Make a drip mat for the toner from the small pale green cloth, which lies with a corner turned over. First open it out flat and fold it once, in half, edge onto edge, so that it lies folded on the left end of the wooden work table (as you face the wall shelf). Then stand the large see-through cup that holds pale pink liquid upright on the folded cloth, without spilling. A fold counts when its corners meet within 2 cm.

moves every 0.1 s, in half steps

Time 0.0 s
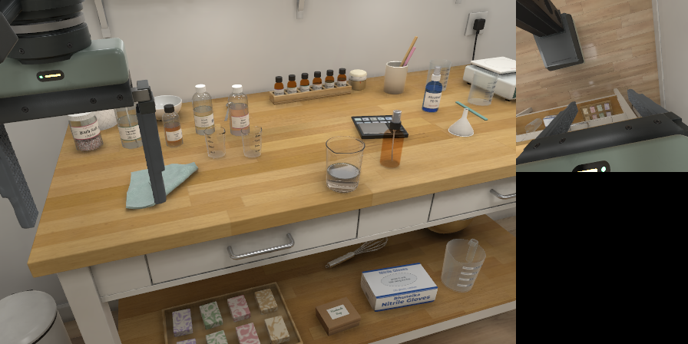C532 R458562329500600499404499473110e481495319

R500500500500500500460
R499500511500500500460
R495500526503500500460
R492500552504502502500
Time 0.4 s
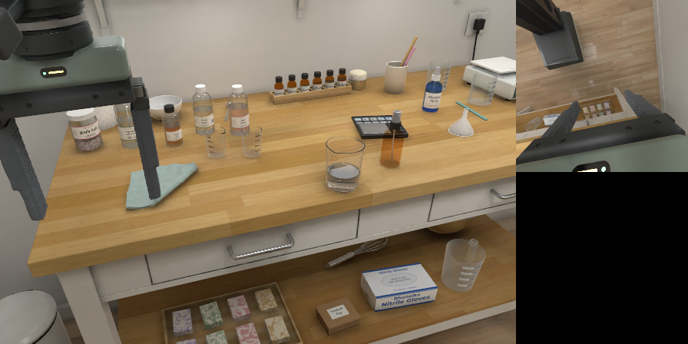C532 R457562333499600500404499473084e480495321

R488500578506504501460
R484500604506504501473
R480500624508504501500
R479498636510504503500
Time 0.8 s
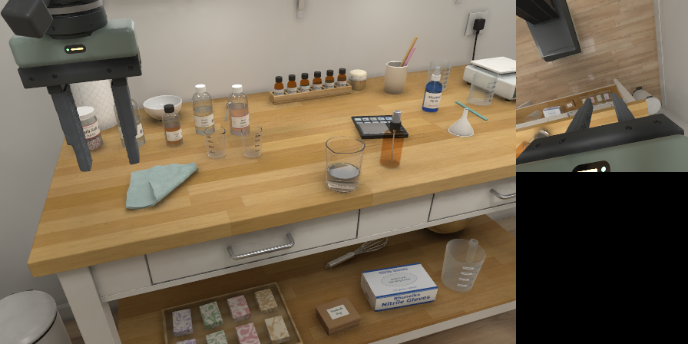C532 R454562353499600504403500476043e476495337

R479498638511504504500
R480498637512504503500
R479496638511504501500
R479496638510504503500
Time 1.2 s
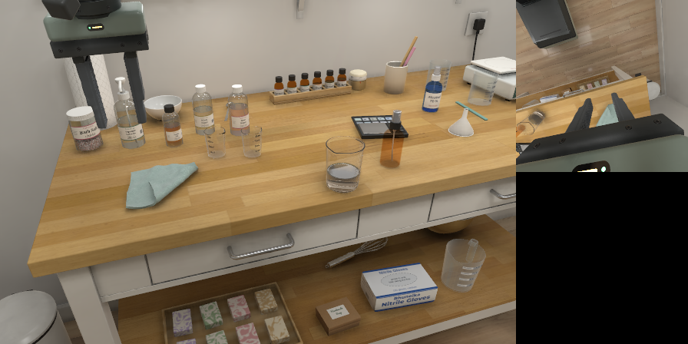C532 R449561385497599511402500479043e471495360

R480496640511504504500
R480496637512504503500
R477496637512504503500
R479496638511504504500
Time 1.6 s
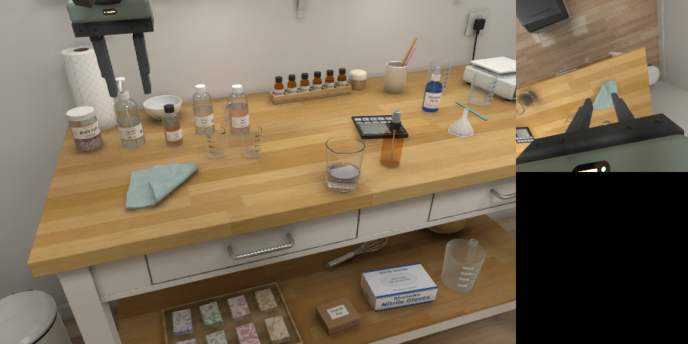C532 R444561414496598518402499482043e466495383

R479494638511504504500
R480492627510504503500
R482494610510502503500
R485494585508502504500
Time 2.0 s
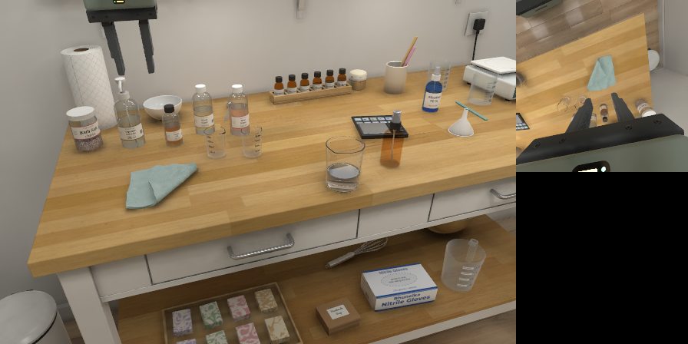C532 R440560438494597523401498484043e461495404

R491496560507502502500
R495496532
R497498512
hold
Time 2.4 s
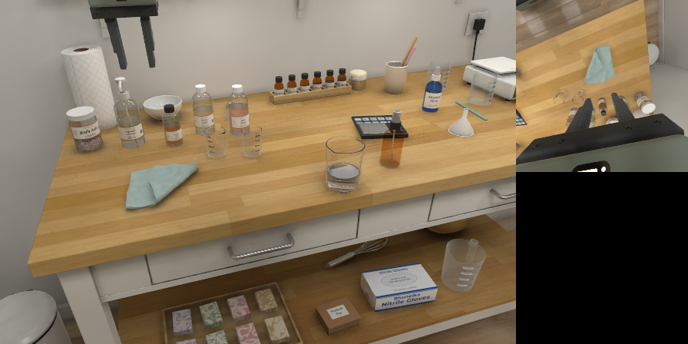C532 R439559446494596526401498485043e460495411

hold
hold
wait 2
R500504500
R500514500e500514500
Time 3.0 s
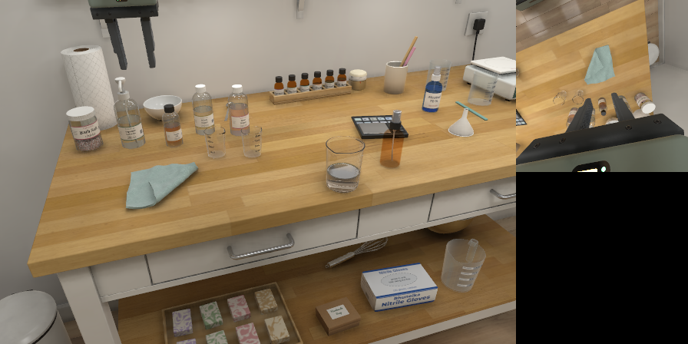C532 R439560446494596526401498485043e460495411

R500524500e500524500
R500532500e502534499
R500542500e501538502
R500550500e500544503
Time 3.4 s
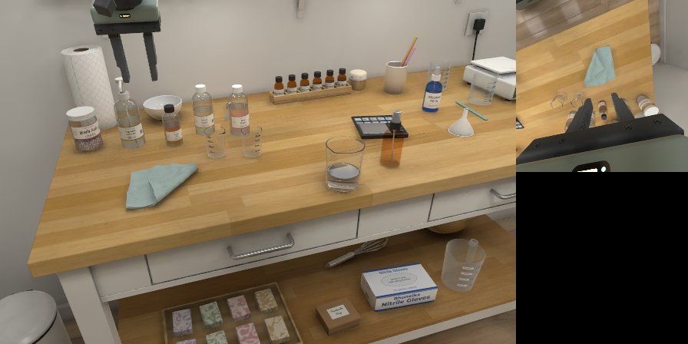C532 R439567446494596526401498485043e460502411

R500558500e499546506
R502556499e499546506
R502556499e500544503
R500556500e500544503
